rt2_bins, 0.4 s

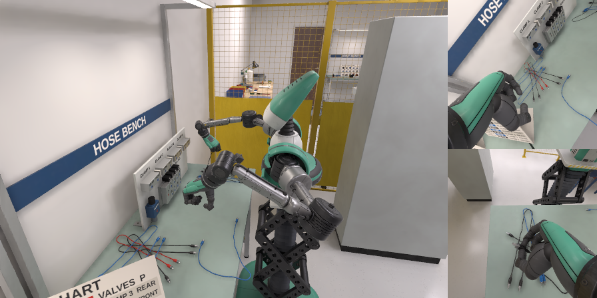R 456 -419 179, 2 -45 -89, -87 44 -24, 0, tips 18 36 105, 19 56 107, 7 45 63, -10 43 56, -22 42 51. L 291 482 380, 0 0 -100, -91 42 0, 10, tips 17 -29 107, 18 -65 108, 6 -44 74, -10 -40 66, -21 -39 60. Base. Camera 81 1137 886, 18 -90 -40, -98 -20 -1

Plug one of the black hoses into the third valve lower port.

0 143 161 187 95 112 175 255 128 128 128 128 128 128 128 128 128 128 128 128 128 128 128 128 128 128 128 128 128 229 128 128 128 128 128 128 128 128 128 128 128 128 128 128 128 128 128 128
